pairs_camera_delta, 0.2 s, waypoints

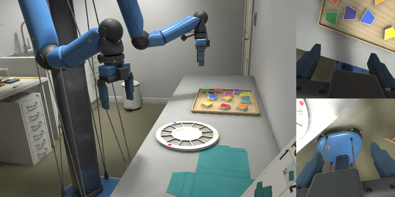R -99 7 854, 6 94 32, -69 28 -67, 94. L 278 -196 1375, 7 94 32, -10 33 -94, 94. Camera 474, -6 -94 -32

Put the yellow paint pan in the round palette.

R: position x=-13 y=+3 z=-6 rotation rx=+0.1 ry=+1.7 rz=+0.6 | L: position x=-1 y=-1 z=+2 rotation rx=+0.1 ry=-0.3 rz=+0.4
